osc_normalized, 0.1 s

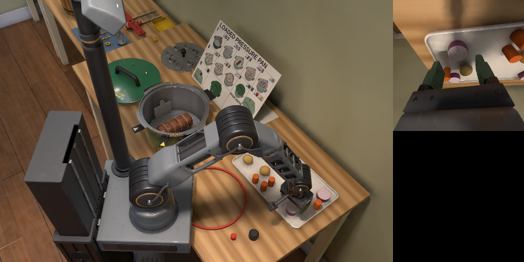R 534 90 67, 13 12 -99, -68 73 0, 66. Base. Camera 220 -582 1254, -2 64 -77, 100 3 0

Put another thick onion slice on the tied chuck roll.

[0.001, -0.002, -0.003, 0.000, 0.000, 0.000, -0.41, 0.000, 0.000, 0.000]
